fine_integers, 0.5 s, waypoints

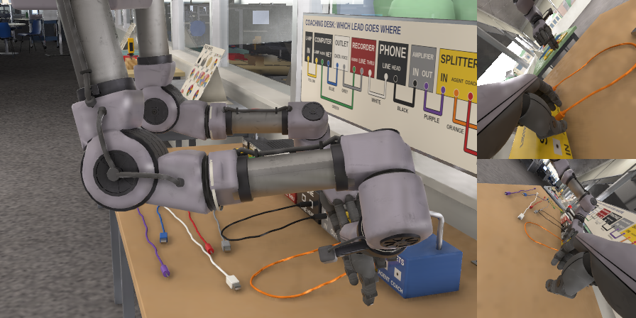R 425 -170 894, 14 26 -96, -21 95 22, 29, tips 15 25 125, 22 69 126, 5 69 126, -11 40 66, -27 38 59. L 430 127 848, 25 -15 -96, -30 93 -22, 28, tips 15 -25 125, 22 -68 125, 5 -69 126, -11 -40 66, -27 -38 59. Base. Camera 309 -961 1291, -8 96 -26, 100 8 0
42524,-16971,89439,-2874,29364,3642,2902,1539,2483,12452,2242,6881,12573,500,6889,12558,-1129,3993,6611,-2706,3768,5933,43032,12709,84773,-4792,28607,-2821,2807,1536,-2525,12459,2235,-6807,12550,500,-6857,12572,-1127,-3967,6600,-2711,-3792,5933,0,0,0

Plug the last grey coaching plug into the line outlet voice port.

42507,-16974,89439,-2874,29364,3641,2901,1547,2514,12455,2223,6836,12571,500,6843,12555,-1131,3989,6678,-2736,3763,5899,38295,11801,89451,-4797,28614,-2834,2909,1548,-2476,12488,2222,-6872,12549,500,-6920,12598,-1155,-4012,6558,-2738,-3786,5942,-12,13,2
